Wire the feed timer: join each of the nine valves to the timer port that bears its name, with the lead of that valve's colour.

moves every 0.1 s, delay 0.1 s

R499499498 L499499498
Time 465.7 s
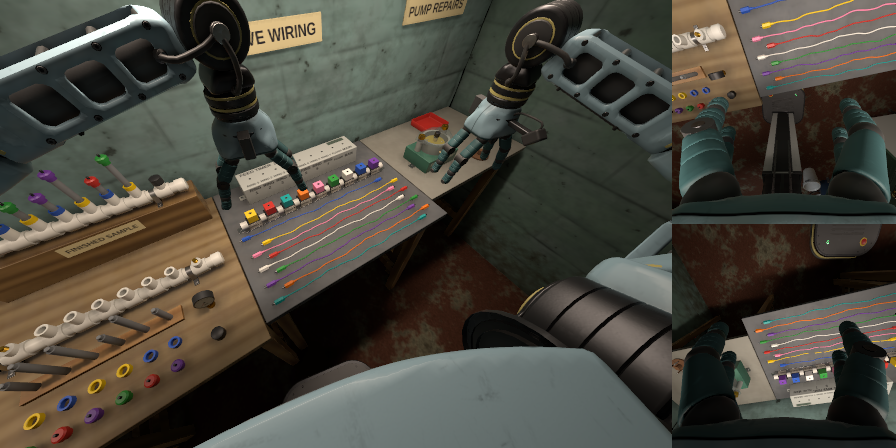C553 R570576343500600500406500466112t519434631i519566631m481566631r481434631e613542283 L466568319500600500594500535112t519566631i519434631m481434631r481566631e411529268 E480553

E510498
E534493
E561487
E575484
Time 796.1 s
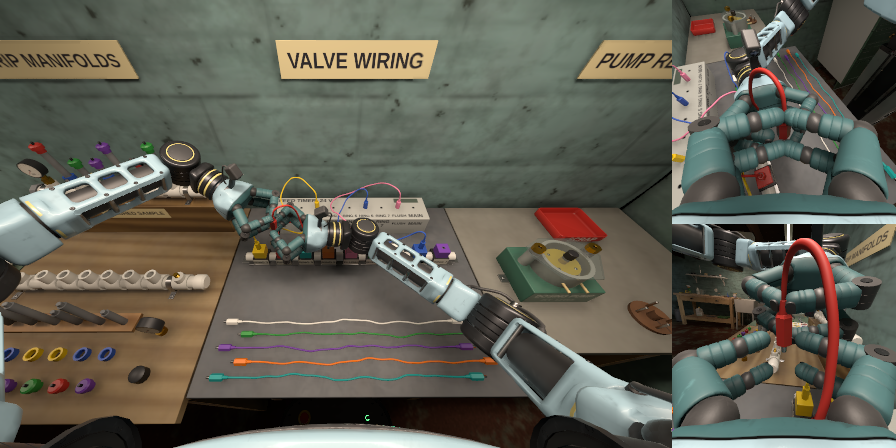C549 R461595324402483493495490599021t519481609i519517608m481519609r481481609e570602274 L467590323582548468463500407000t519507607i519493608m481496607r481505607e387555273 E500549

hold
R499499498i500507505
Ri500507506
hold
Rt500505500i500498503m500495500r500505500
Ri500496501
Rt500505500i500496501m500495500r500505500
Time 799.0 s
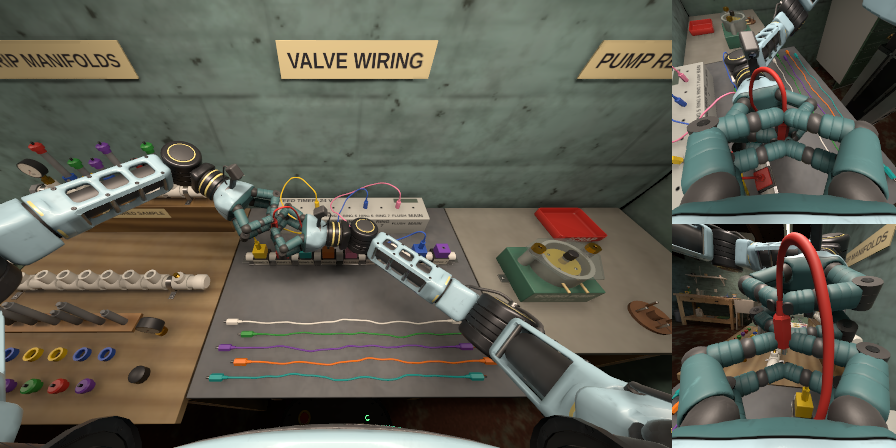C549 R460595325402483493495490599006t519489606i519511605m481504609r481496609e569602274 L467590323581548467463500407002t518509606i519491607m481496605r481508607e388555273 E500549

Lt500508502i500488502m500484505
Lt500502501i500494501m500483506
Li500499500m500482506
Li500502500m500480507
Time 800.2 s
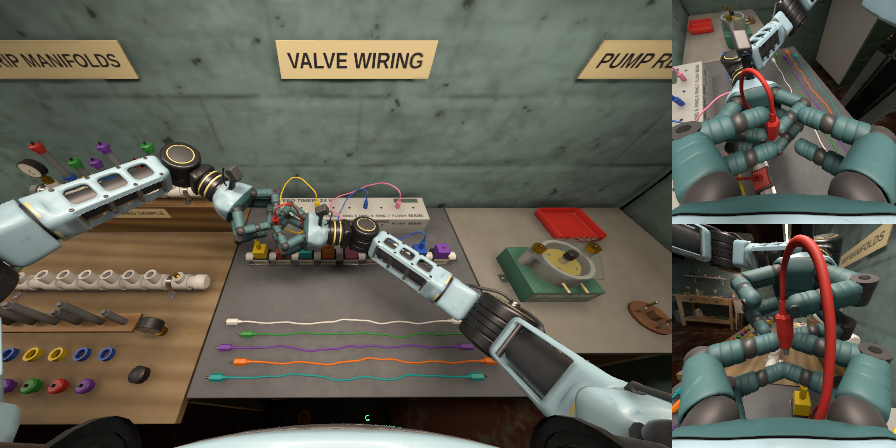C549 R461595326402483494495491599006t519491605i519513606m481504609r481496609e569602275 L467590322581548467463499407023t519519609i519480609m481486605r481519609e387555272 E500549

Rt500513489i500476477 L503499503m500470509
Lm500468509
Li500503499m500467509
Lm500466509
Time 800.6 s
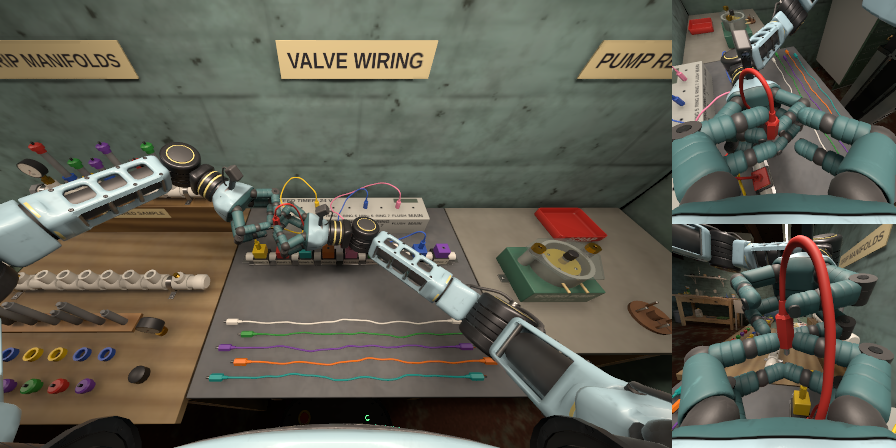C549 R461596326402483494495491599006t519491605i519513606m481504609r481496609e570602275 L467590322581548467463499407023t519519609i519479610m481485606r481519609e387555272 E500549

Li500504498m500465509
Lm500464509
Lm500463509
Lm500463508
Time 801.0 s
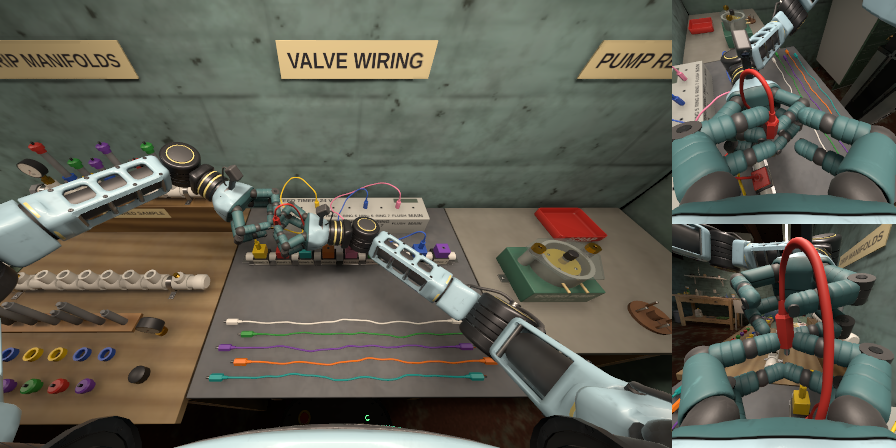C549 R461596326402483494496491600006t519491605i519513606m481504609r481496609e570602275 L467590322581548467463499407023t519519609i519480610m481485607r481519609e387555272 E500549

Lm500463508
Li500505497m500462507
hold
Lm500462507
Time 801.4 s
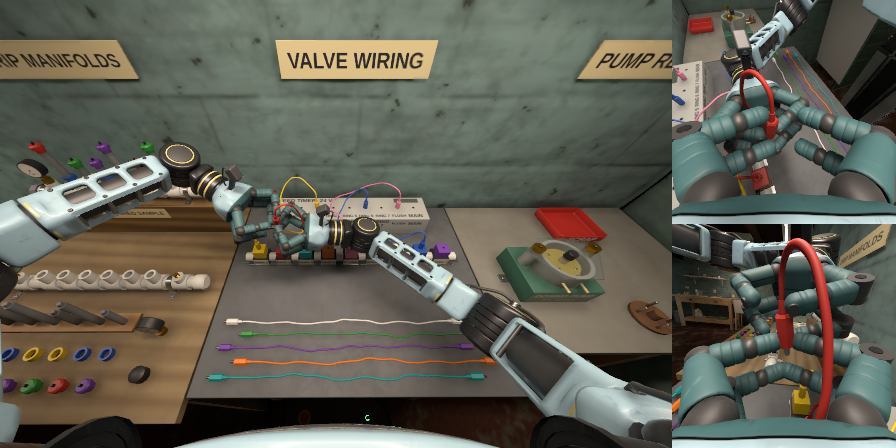C549 R461596326402483494496491600006t519491605i519513606m481504609r481496609e570602274 L467590322581548467463499407023t519519609i519480610m481484607r481519609e387555272 E500549

Lm500462507
L504499504i500505497
Lm500462507
hold
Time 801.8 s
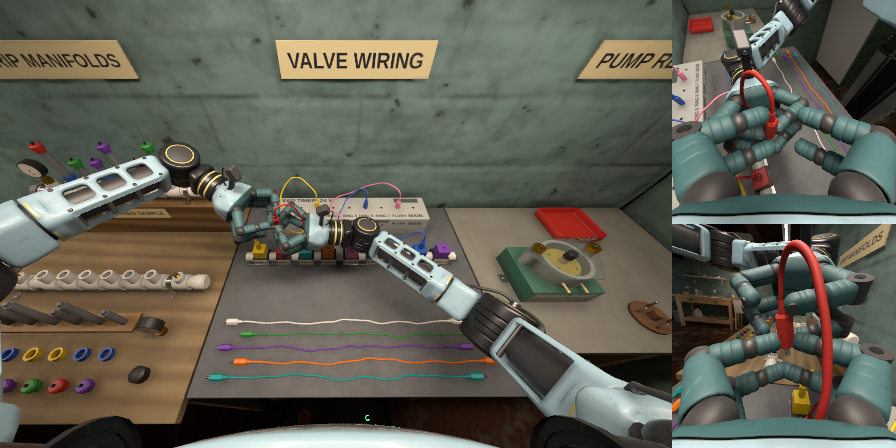C549 R461596326402483494496491600006t519491605i519514606m481504609r481496609e570602274 L467590322581548467464499407023t519519609i519480609m481484607r481519609e387555272 E500549

Li500506497
hold
hold
hold
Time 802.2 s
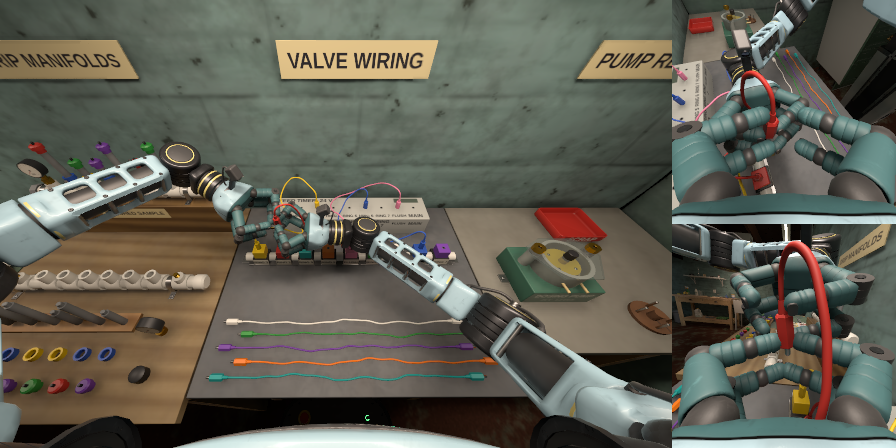C549 R461596326402483494496491600006t519491605i519514606m481504609r481496609e570602275 L467590322581548467464499407022t519519609i519481609m481484607r481519609e387555272 E500549

hold
L504500503502501499500
hold
hold
hold
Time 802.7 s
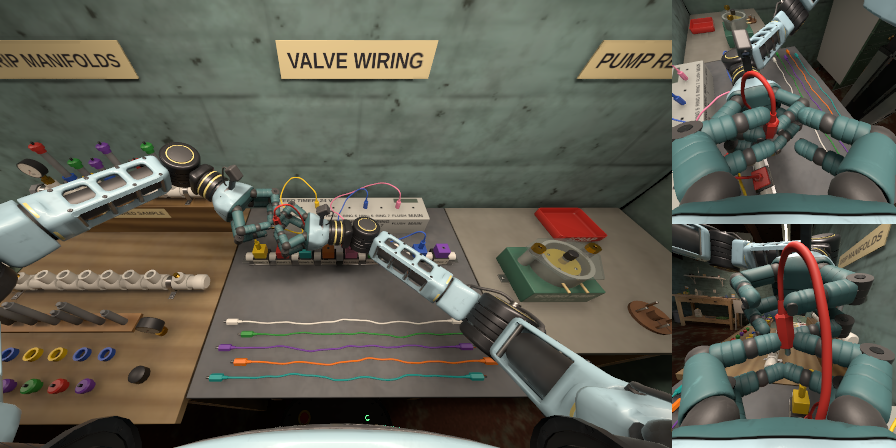C549 R462596326402483494496491600006t519491605i519514606m481504609r481496609e570602274 L467590322582548468464499407022t519519609i519481609m481484607r481519609e387555272 E500549

L504499503502501500500
L503499503502500502500
L503499503503499505500
L502498503505496510500
L501498504507494515500
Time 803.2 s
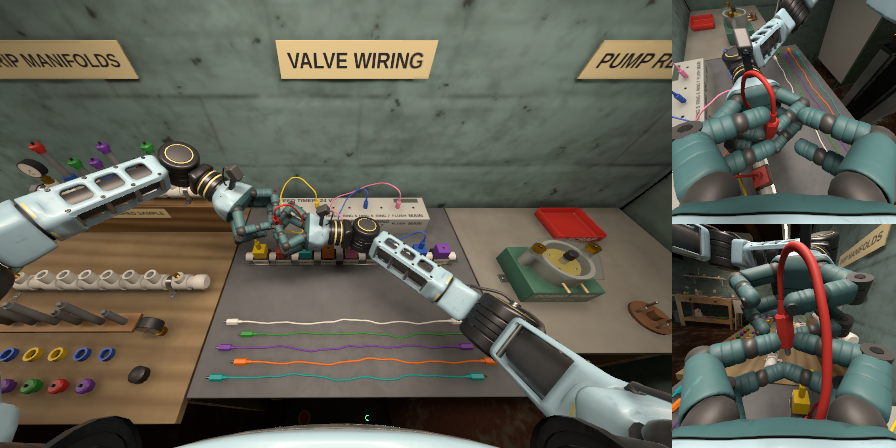C549 R461596326402483494496491600006t519491605i519514607m481504609r481496609e570602274 L467590322580551470466498406022t519519609i519481609m481484607r481519609e386554271 E500549

Ri500475476 L500497504508492518500
Ri500474475 L499497504508490520500e499480498
Ri500474473e501497503 L498497504508490521500
Ri500473471 L498497504508490522500
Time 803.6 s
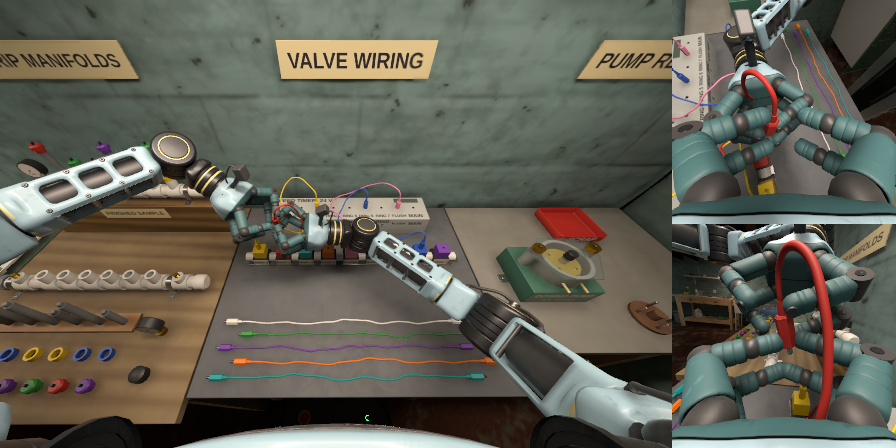C549 R461595326402483494496491599007t518493604i519516609m481504609r481496609e569602275 L466590323571568481476498403021t519519609i519482608m481482609r481519609e385548269 E500549

Rt500511491i500472470 L498497504509490522500i500504499
L497497504509489522500
Ri500471469 L497497504509489522500i500504500
Ri500470467m500475470r500525470 L497496505509489522500m500467503
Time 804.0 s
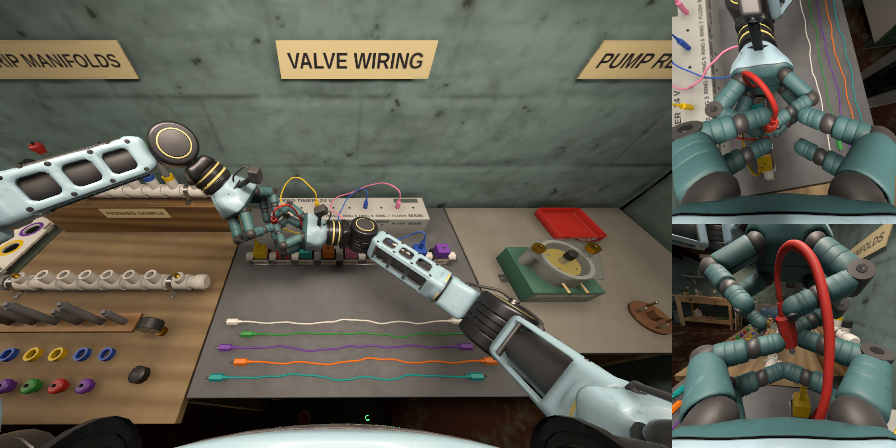C549 R460595326402483494496491599007t518495604i519517612m481504609r481496609e569601275 L465591323554584494488500401021t519519609i519482608m481479611r481519609e385543269 E500549

Ri500470465 L496497505509490522500i500503500m500468502
Ri500472467 L498500501508490522500i500500501m500496499
L498501499507489522500i500497501m500511493
Rt500511491 L498502499507490520500i500496501m500514492
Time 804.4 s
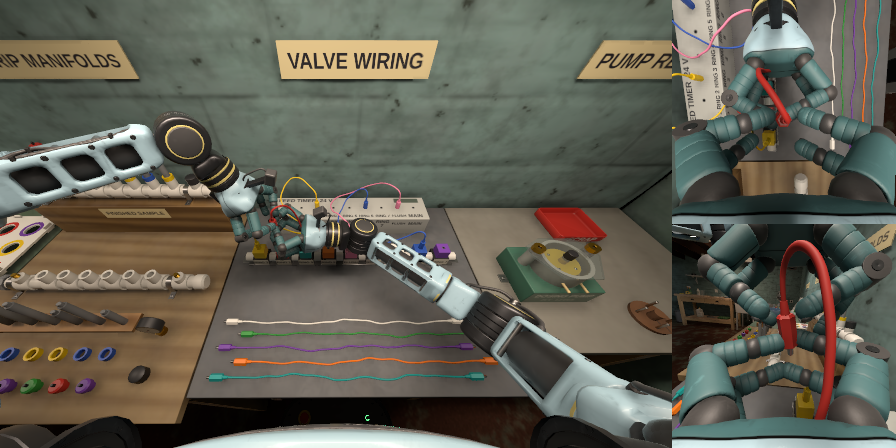C549 R460595324402483493495490599004t519494604i519514611m481504609r481496609e570601275 L463591324532595507498507400018t519519609i519485608m481467616r481519609e388537272 E500549

L498502499506491517500m500512494
L498501499504494512500
hold
hold
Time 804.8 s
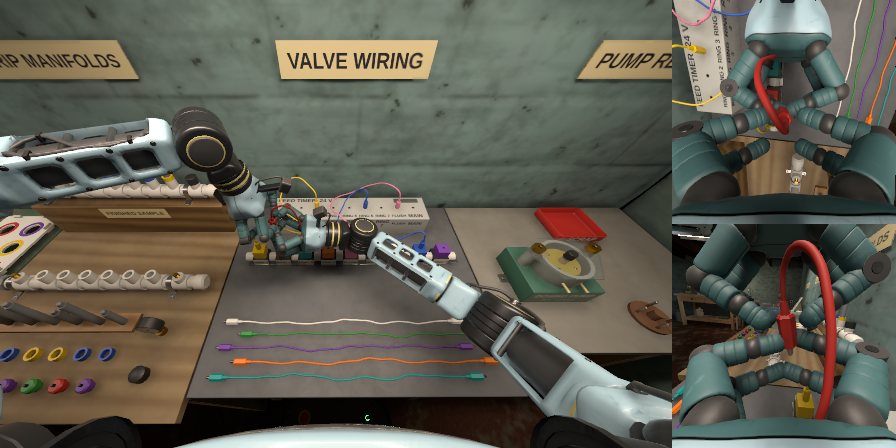C549 R460595324402483493495490599004t519494604i519514612m481504609r481496609e570601275 L462592324514598514506513401022t519519609i519481609m481479610r481519609e391534274 E500549

hold
Lm500501500
hold
L501499499500499500500
L501499498502496499500
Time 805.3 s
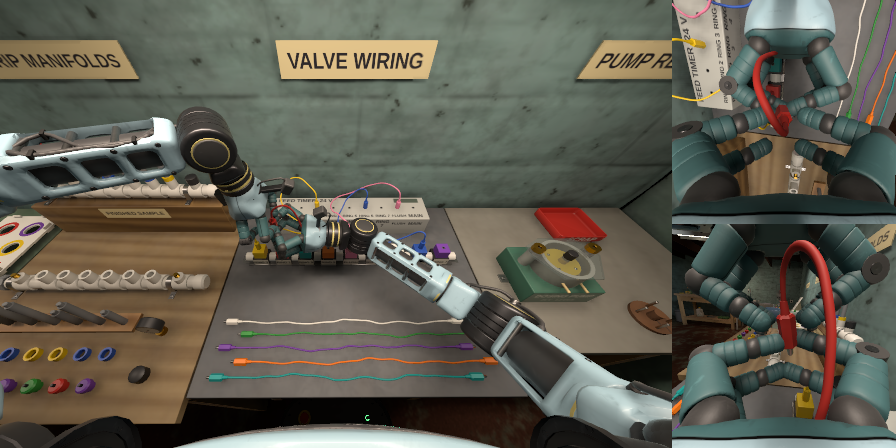C549 R460595324402483493495490599004t519494604i519514612m481504609r481496609e570601275 L462591325512598515506514401022t519519609i519481609m481481609r481519609e391534274 E500549

L501500498504491497500e496499495
L501500497505486495500
L501500496506483493500
L501500496507482493500
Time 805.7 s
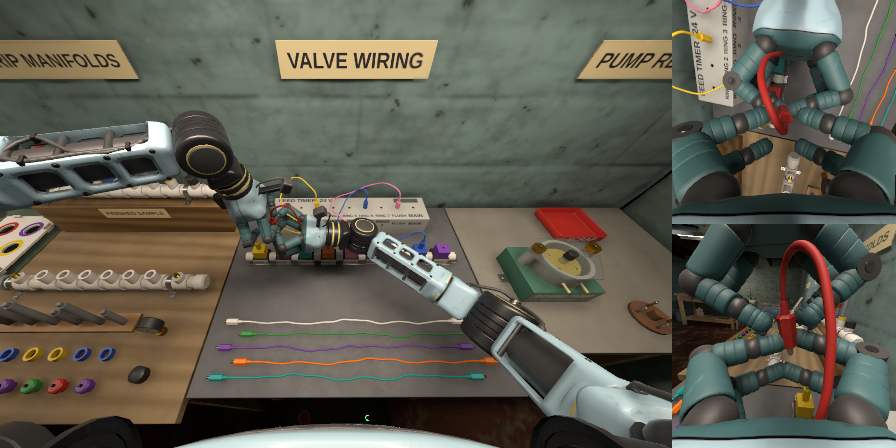C549 R460595324402483493495490599004t519494604i519514612m481504609r481496609e570601275 L462591324514597521520518404022t519519609i519481609m481481609r481519609e389534272 E500549

L501500497507481493500
L501500497507482493500
L501500497506485494500
L501500498504490496500
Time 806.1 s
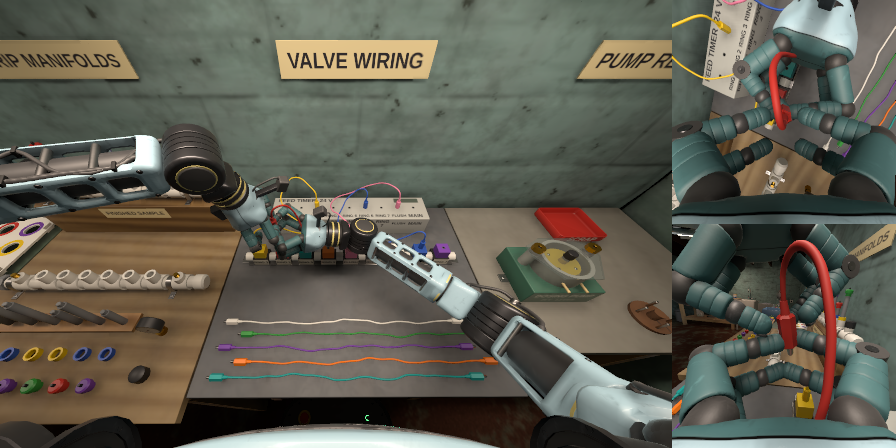C549 R460595324402483493495490599004t519494604i519514612m481504609r481496609e570601275 L462592324517594531540523411022t519519609i519481609m481481609r481519609e387535269 E500549

hold
L501499499
hold
hold
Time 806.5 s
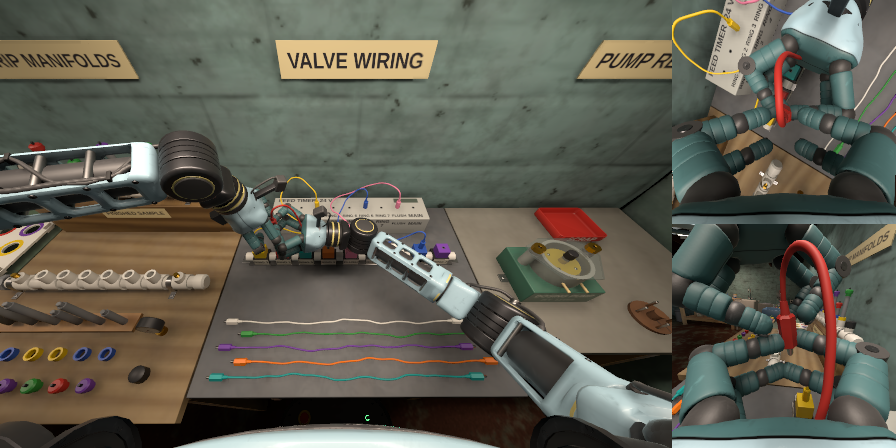C549 R460595324402483493495490599004t519494604i519514612m481504609r481496609e570601275 L462592324517593534544523413022t519519609i519481609m481481609r481519609e386535269 E500549

Lt500495500i500505500m500505500r500495500
hold
Lt500495500m500505500
Lt500495500i500505500m500505500r500495500
Lt500495500i500505500m500505500r500495500
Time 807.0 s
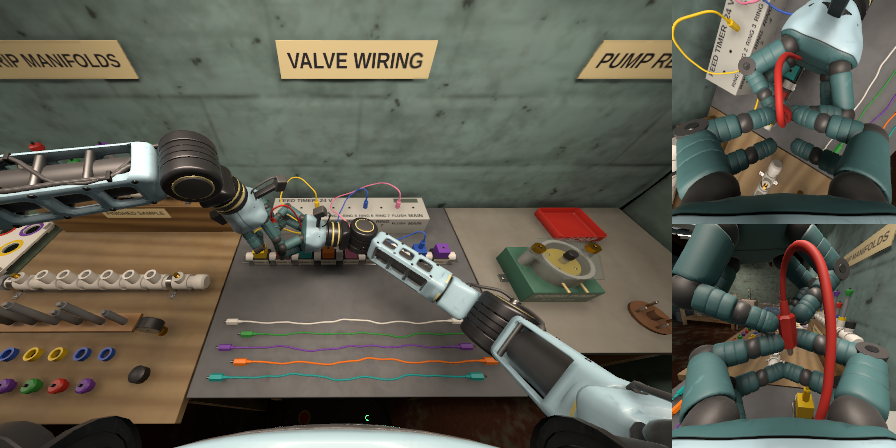C549 R460595324402483493495490599004t519494604i519514612m481504609r481496609e570601275 L462592324517593534544523413011t519513609i519486609m481486609r481514609e386535269 E500549

Lt500499500i500500501m500505500r500495500
Lt500501499i500499500m500505500r500495500
Lm500505500r500495500
Lm500505500r500495500
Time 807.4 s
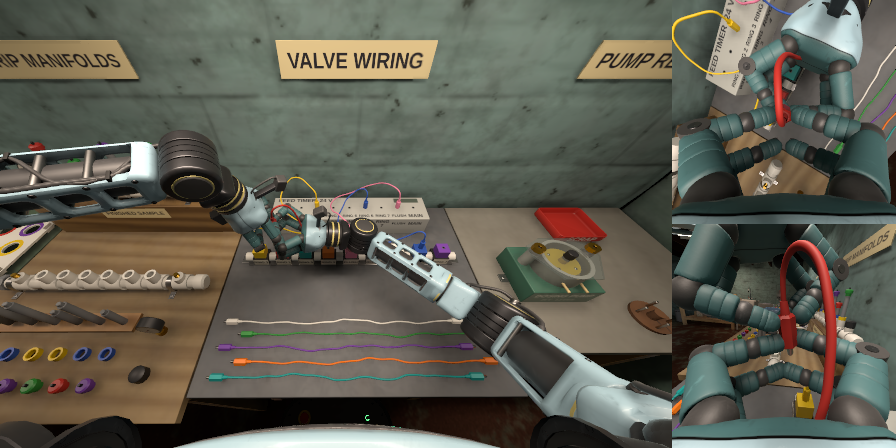C549 R460595324402483493495490599004t519494604i519514612m481504609r481496609e570601275 L462591324517593534544523413012t519513609i519486610m481492609r481508609e386535269 E500549

Lt500496497i500506496m500505496r500496497
Lt500488491i500517486m500514486r500487487
Lt500483485i500524476m500520475r500480476
Lt500483484i500524474m500521474r500479474
Lm500520477r500480477
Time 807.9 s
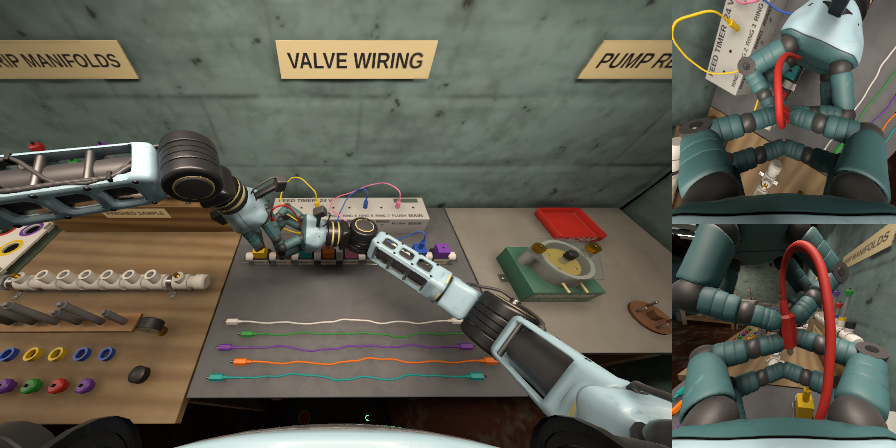C549 R460595324402484493495490599004t519494604i519514612m481504609r481496609e570601275 L462592324517593534544523413006t519511607i519489608m481496606r481505606e386535269 E500549

Lt500484486i500523475
Lr500480478
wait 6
Rt500509493i500475471m500478474r500523474
Rt500498500i500486485m500492489r500509489
Rt500485505i500504496m500513499r500487499 L501498498
Rt500481506i500511499m500521501r500479501
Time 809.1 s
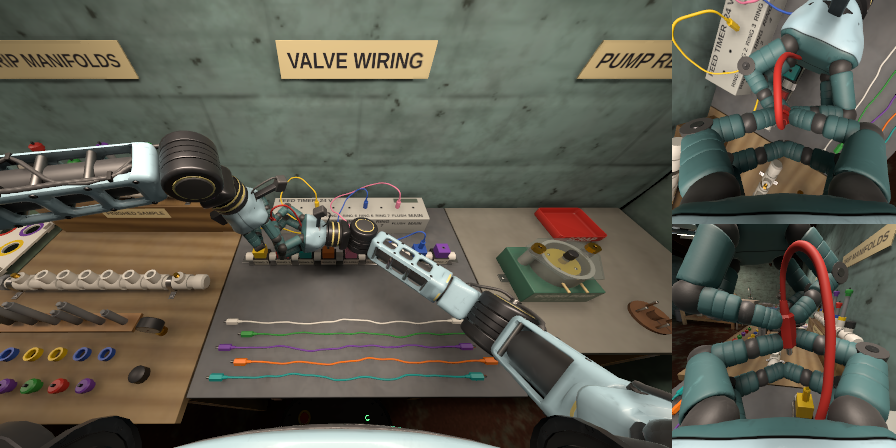C549 R460595324402484493495490599009t519489605i519514610m481506608r481494608e570601275 L462592324517593533544523413005t519510607i519489608m481496606r481504606e386535269 E500549

Rt500482505i500514499
Rt500490502i500512500
Rt500497500i500505500
Rt500500499i500501500
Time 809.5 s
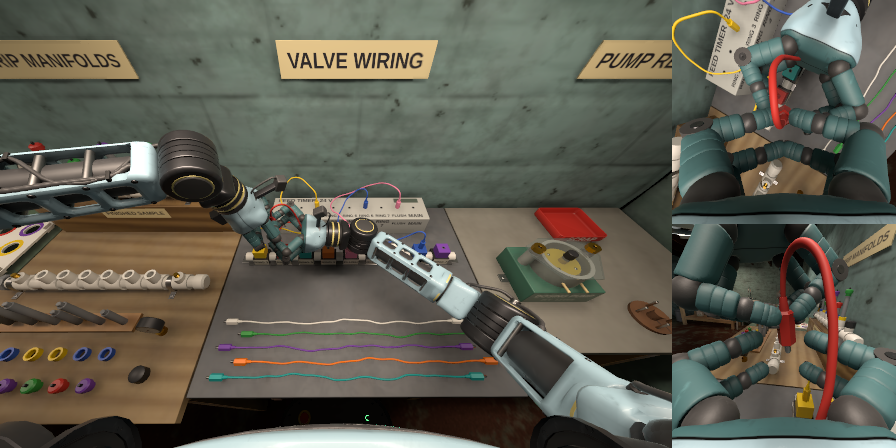C549 R460595324402484493495490599035t519474610i519525609m481525610r481475610e570601275 L462591324517593534544523413005t519510607i519489608m481496606r481504606e386535269 E500549

Rt500501500i500500501
Rt500500501
Rt500500501
L501499499
R502499499
R504499499
R510498500
R518497500e508503494
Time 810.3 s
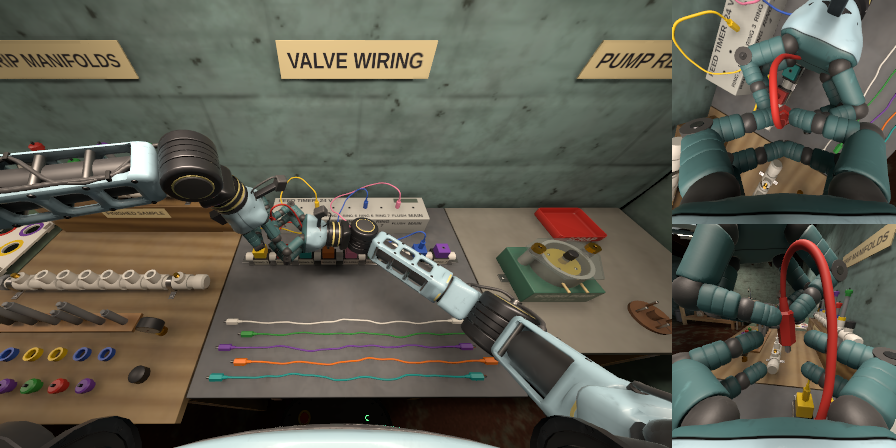C549 R461595324402484493495490599035t519475610i519525610m481525610r481475610e571601275 L462591324517593534544523413005t519510607i519489608m481496606r481504606e386535269 E500549

R528491502e515502493 L501498501500499500500
R538484503 L500498503500497500500
R545479503500500499500 L500497510498494499500
R549476502500501497500 L499496519497490498500e509494509
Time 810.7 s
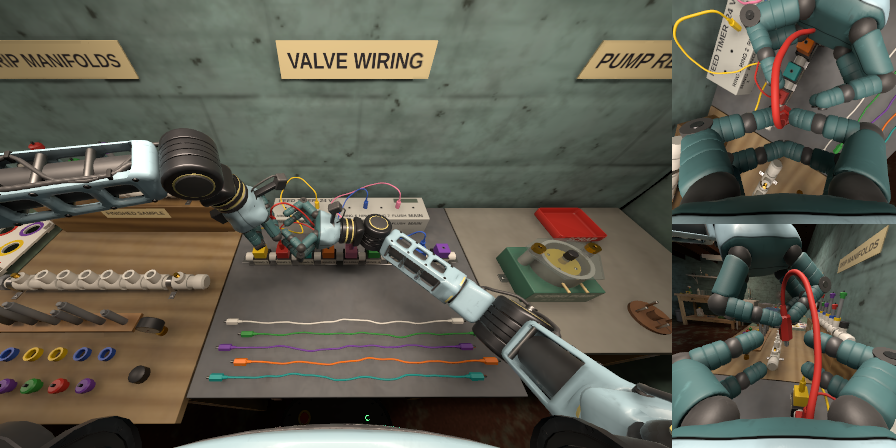C549 R471591325402484493495490599035t519475610i519525610m481525610r481475610e578601273 L462591325516593533547523414005t519510607i519489608m481496606r481504606e387535269 E500549

R548479501499502493500 L498495529495485497500
R545486499498503488500 L497494538494481496500
R541494497497505483500 L496496543494478495500
R537501496496505480500 L495500546494477495500
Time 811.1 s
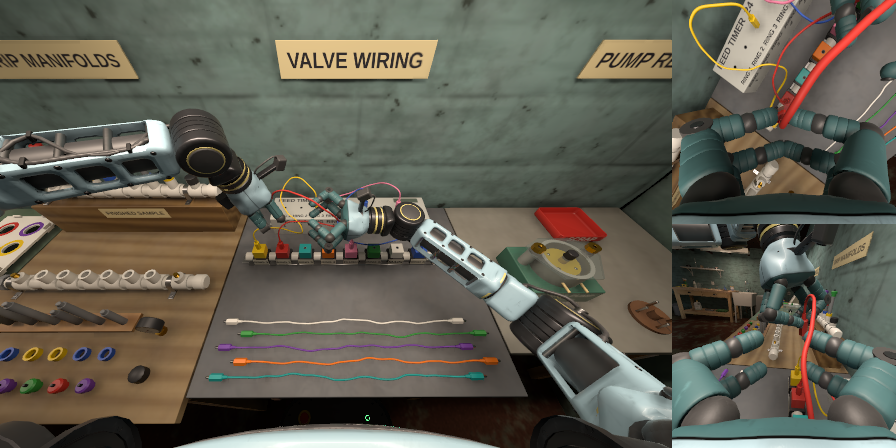C549 R486586326400496497498493600035t519475610i519525610m481525610r481475610e592594271 L461589336514594530563515423005t519510607i519489608m481496606r481504606e391533274 E500549

R535505495496506478500 L493509546494478495500
R533507495496506477500e538458496 L491521546495479496500t500484487i500523473e523508523
R533507494496507477500i500500499 L489532546495481496500e524514524
R533507495496507477500 L488541546496482496500e525518524
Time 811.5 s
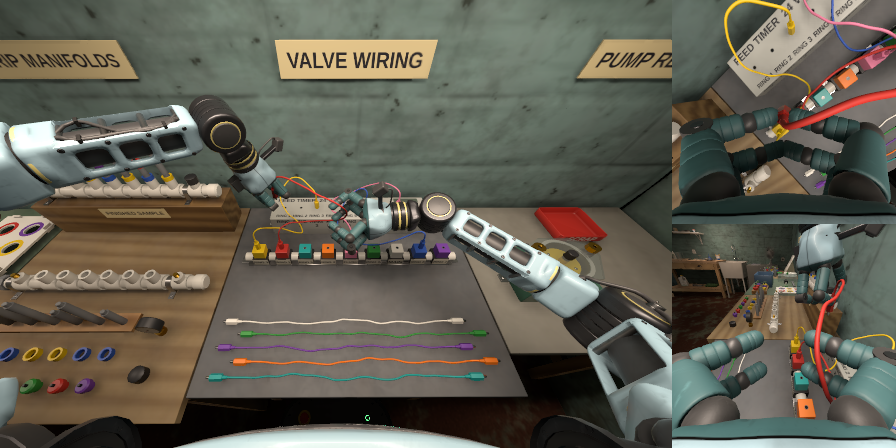C549 R497589325402520504503497600035t519475610i519526611m481525610r481475610e605581269 L458595351512596526579506439005t519510607i519489608m481496606r481504606e399535282 E500549

R534508495496507477500 L488547543496484497500e526523523
R534507495496507476500 L488548539497485497500t500483485i500522477e525524520
R535507494496507476500i500496496 L489547532498488498500t500481481i500521479
R537506494497508477500i500493493 L490543524499491498500t500478477i500518485
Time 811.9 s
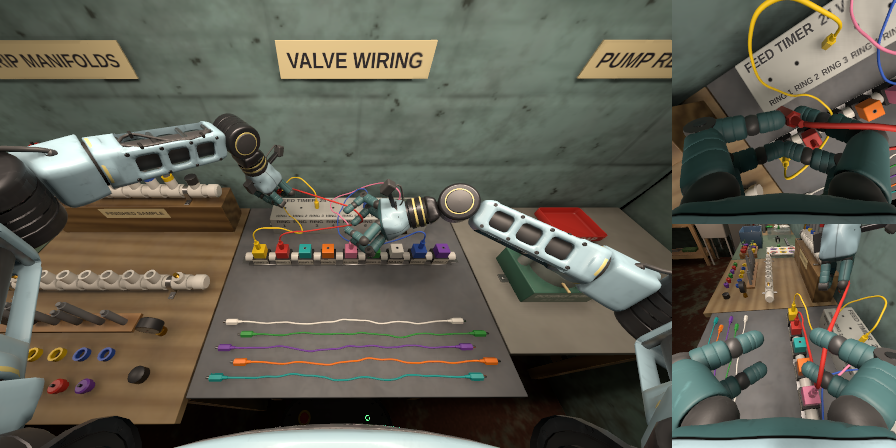C549 R506593324411546508510501600041t519475610i519532615m481526611r481475610e612570267 L456609364511597523588502452003t519519615i519500597m481496606r481504606e407542289 E500549

R538506493497508477500i500491492 L493537515t500473471i500510496m500521477
R540505494498509477500m500498497 L496528509i500507499r500479478
R541506494497509476500i500499499m500493493 L499518504
R544505495497510476500m500489490
